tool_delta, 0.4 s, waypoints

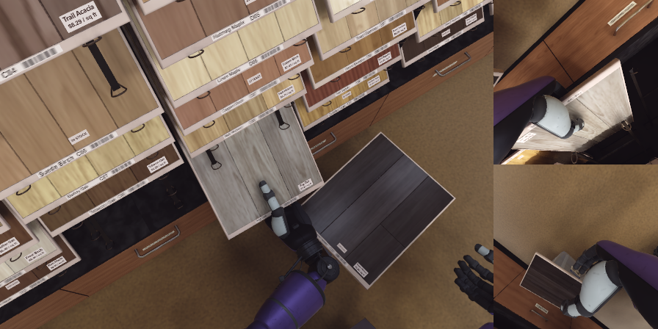R 745 1478 238, -64 18 75, 11 98 -14, 106, tips 26 16 217, 37 148 219, 7 148 220, -22 149 213, -49 153 191. L 47 1396 456, -41 -60 68, 33 -80 -51, 10, tips 26 -66 216, 36 -102 219, 6 -103 218, -22 -102 212, -48 -101 191. Camera 1899, 0 93 36, 100 0 0

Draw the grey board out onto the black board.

R500501500500500500501t500500500i500500500m500500500r500500500l500500500 L498526435496502498490t502476491i499516495m501509497r501504499l500500500
